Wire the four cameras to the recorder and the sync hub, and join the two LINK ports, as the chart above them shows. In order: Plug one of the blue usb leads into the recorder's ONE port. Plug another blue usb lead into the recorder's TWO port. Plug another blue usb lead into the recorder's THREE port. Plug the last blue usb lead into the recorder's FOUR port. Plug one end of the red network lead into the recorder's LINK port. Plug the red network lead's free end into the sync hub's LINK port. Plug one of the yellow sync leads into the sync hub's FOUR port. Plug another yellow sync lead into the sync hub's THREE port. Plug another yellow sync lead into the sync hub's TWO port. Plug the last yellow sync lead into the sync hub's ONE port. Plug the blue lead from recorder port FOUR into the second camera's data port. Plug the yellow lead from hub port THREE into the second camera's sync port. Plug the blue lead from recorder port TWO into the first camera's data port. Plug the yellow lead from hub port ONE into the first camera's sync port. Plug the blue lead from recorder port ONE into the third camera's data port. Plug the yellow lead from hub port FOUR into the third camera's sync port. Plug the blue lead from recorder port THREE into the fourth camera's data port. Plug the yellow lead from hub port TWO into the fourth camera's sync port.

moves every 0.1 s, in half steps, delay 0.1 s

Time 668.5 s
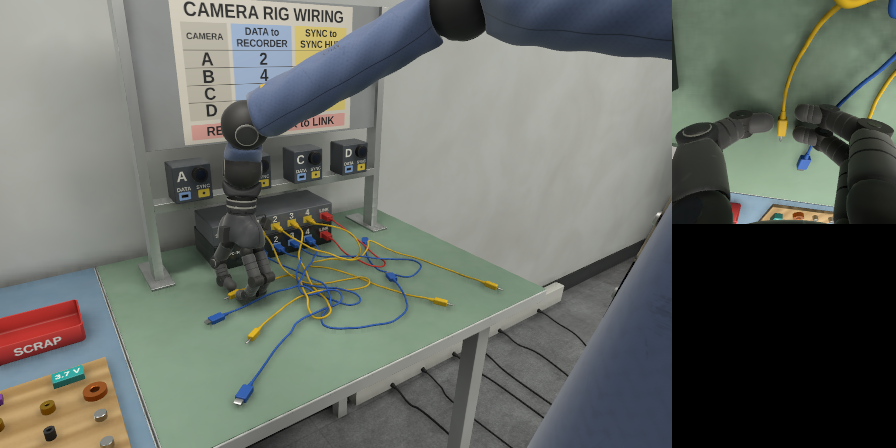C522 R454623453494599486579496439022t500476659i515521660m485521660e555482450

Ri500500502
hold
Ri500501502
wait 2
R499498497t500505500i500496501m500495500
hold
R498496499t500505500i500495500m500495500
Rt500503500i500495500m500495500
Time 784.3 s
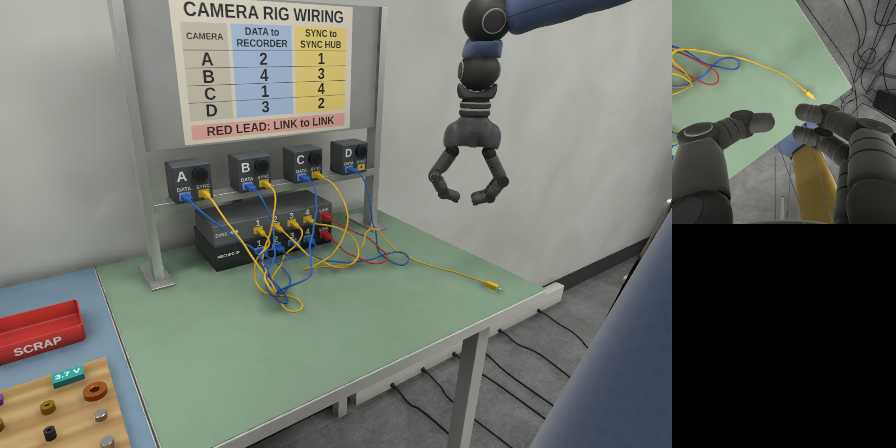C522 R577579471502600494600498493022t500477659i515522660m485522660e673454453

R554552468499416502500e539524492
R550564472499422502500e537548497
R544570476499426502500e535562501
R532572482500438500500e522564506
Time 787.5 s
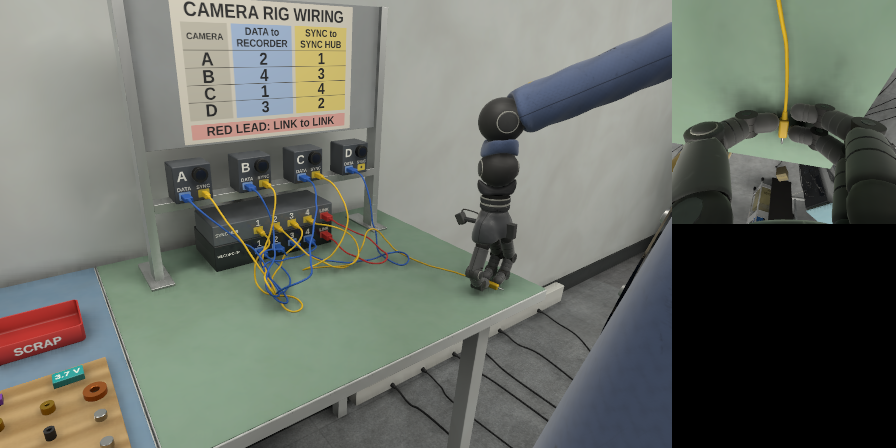C522 R590623466505600495572500569010t500483659i515515660m485515661e679485456

Rt500498499i500495500m500500499
Rt500498499i500495500
Rt500503498i500498499m500496498
Rt500510495i500495496m500491496
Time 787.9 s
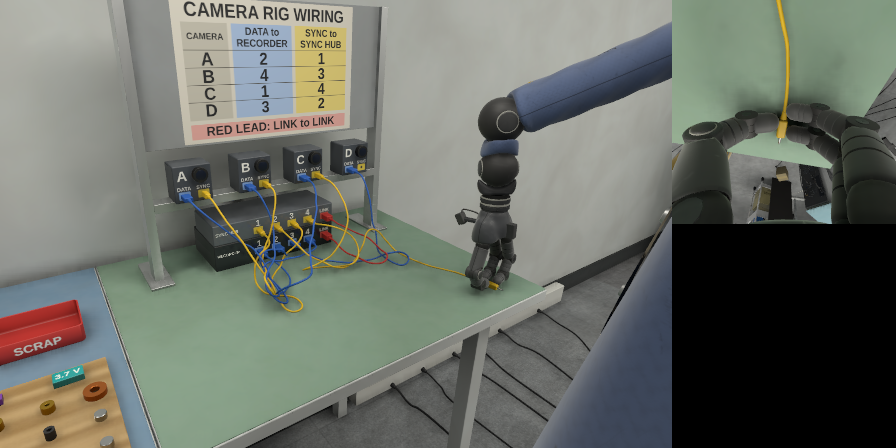C522 R590623466505600495572500569008t500482659i515510660m485514660e679485456

Rt500516492i500491494m500487494
Rt500516491i500489493m500486493
hold
Rt500516491i500489494
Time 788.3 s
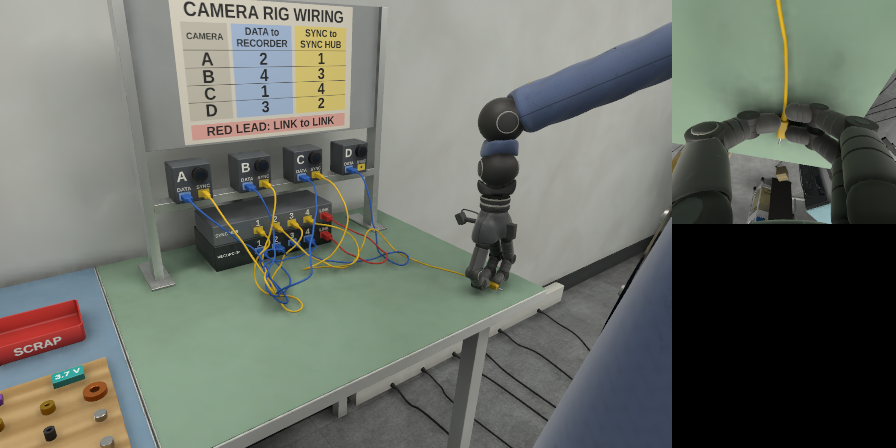C522 R590623466505600495572500569004t500485658i515510659m485512660e679485456

Rm500485492
R499496497t500516490i500488493
R499492497
R499488497
R498480499
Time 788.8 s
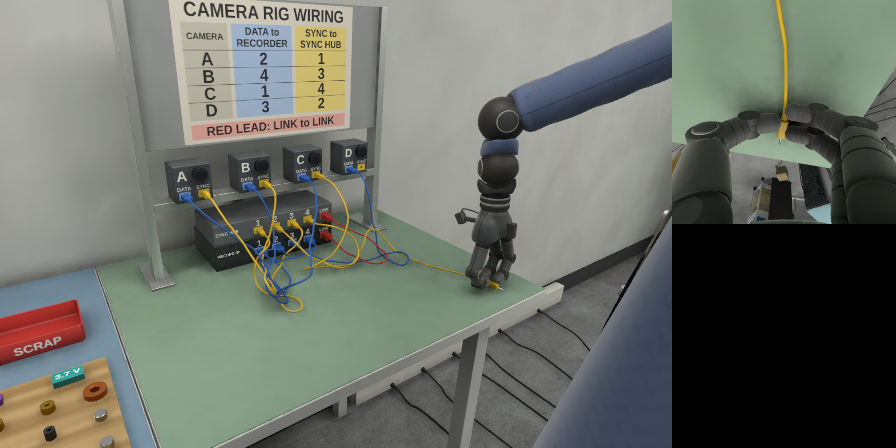C522 R590622466505600495572500569004t500485659i515510659m485512660e679485456

R497472501
R497466501
R497466501
R498476499
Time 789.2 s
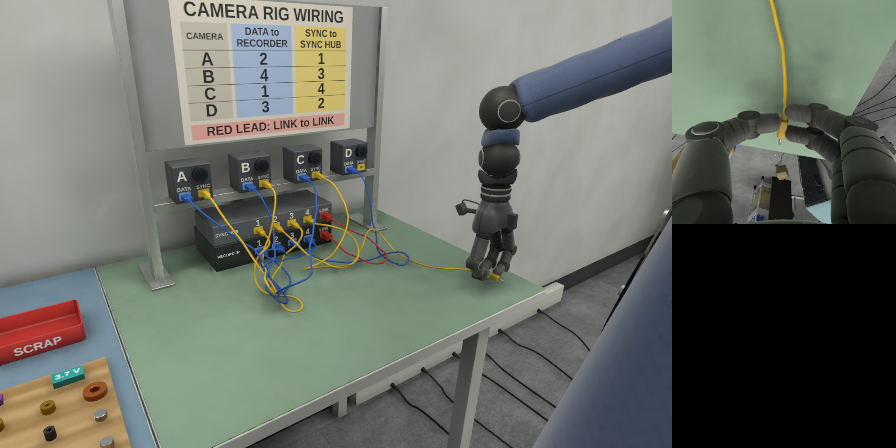C522 R589617466505600495572500569003t500485659i515510659m485512660e680483456

R499488497
R499496497
hold
hold
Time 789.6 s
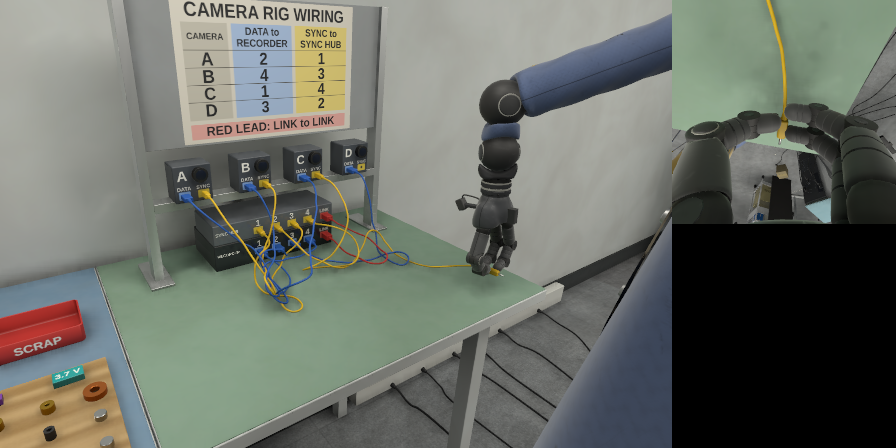C522 R589615467505600495572500569003t500485659i515510659m485512660e680482455

R499470497500508500500
R498444499501518498500e512478492
R496428500501534498500e513472491
R493424501502548496500e508474493
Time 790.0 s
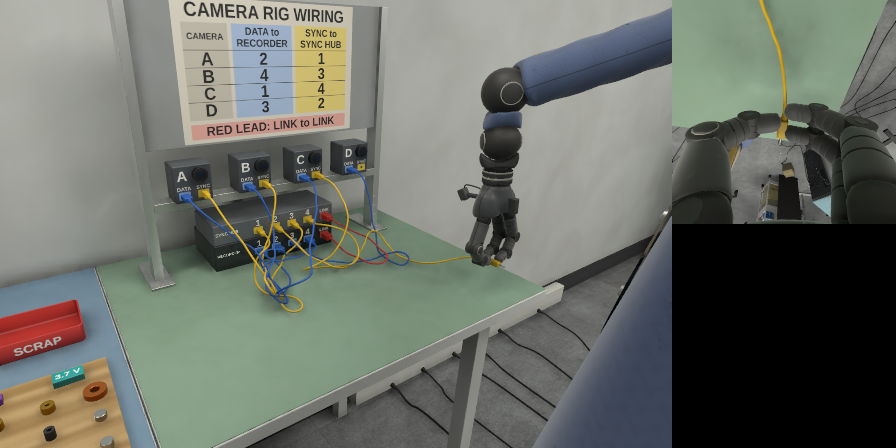C522 R589606467505600495581499558003t500485659i515510659m485512660e682478454

R487420505502562495500e502472496
R482420510502572495500e489472499
R477424516502576492500
R472430518499578493500
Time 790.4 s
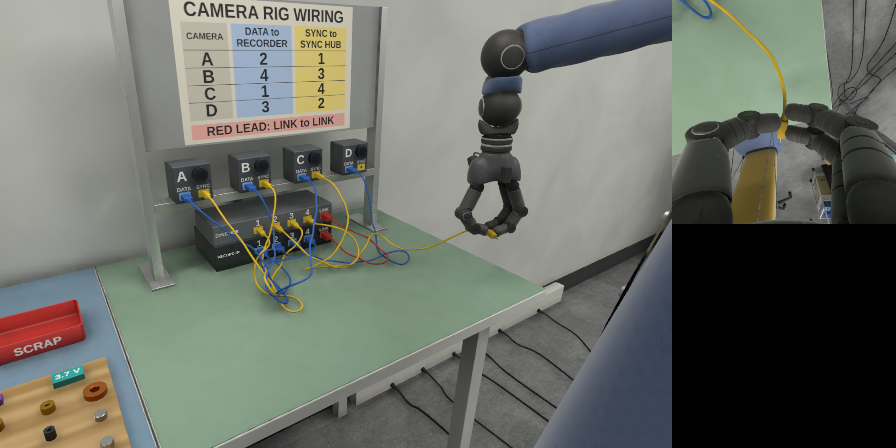C522 R586589469506600494599495511003t500485659i515510659m485512660e681472453

R466440522499578493500e463468509
R465450524499576493500e451438506
R461454528497576492500e449434505
R457458531496578494500e455462508
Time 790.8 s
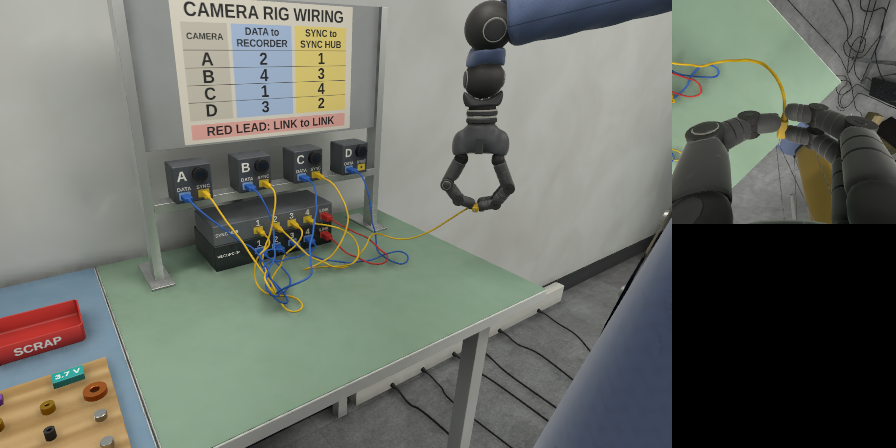C522 R578578475506599490588490454003t500485659i515510659m485512660e672460455

R454466534496578494500e460484510
R456472535495578496500e457476507
R453476536495580496500e461484509
R452478537495580496500e468506512
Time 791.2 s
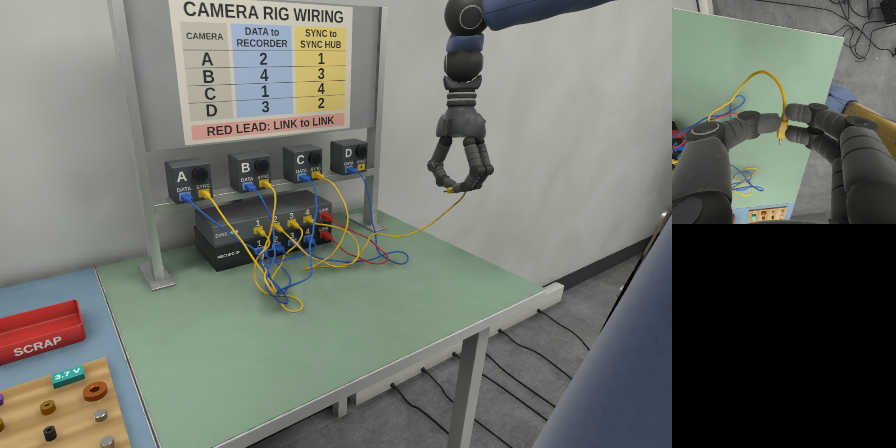C522 R568572483502599484547485413003t500485659i515510659m485512660e662455456

R449486538495580498500e474522514
R449490540494580499500e481526513
R445492543496580500500e481528513
R446494546496578500500e483534514
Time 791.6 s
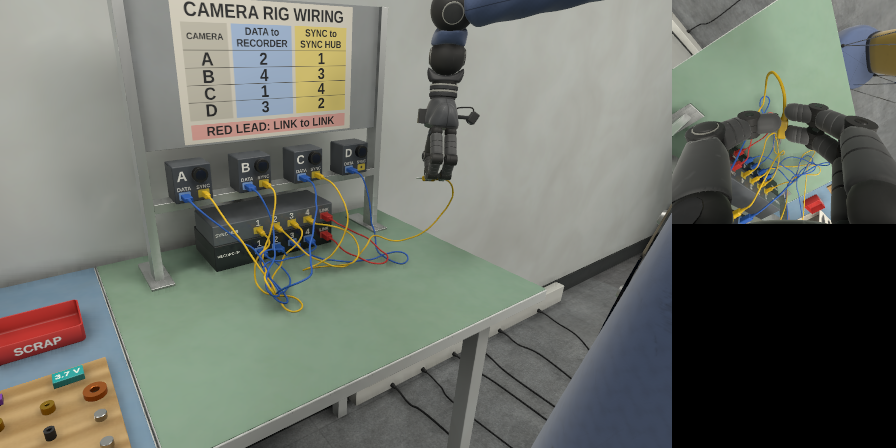C522 R557570493493598481489480403003t500485659i515510659m485512660e657459459

R443498549495578502500e483536514
R442500550496574505500e481534513
R441504552498568505500e481538513
R443508553498560504500e472534513
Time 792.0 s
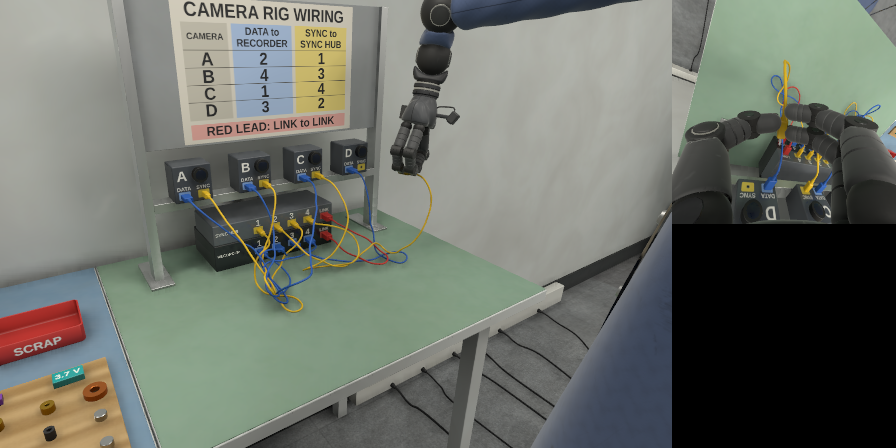C522 R544571505481597484440475424003t500485659i515510659m485512660e652466462

R445512552498542504500e458528514
R448512551501524503500
R458514544502512501500
R465512537
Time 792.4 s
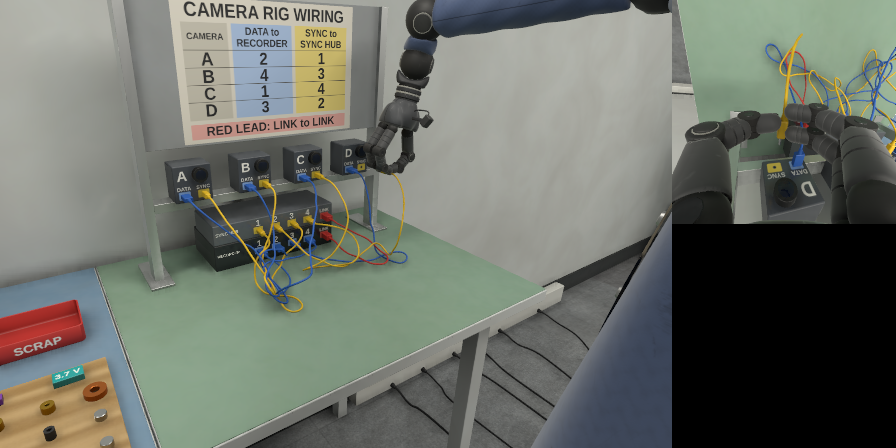C522 R533574516477596487424474440003t500485659i515510659m485512660e641470465

R481508522504500502500
hold
hold
hold
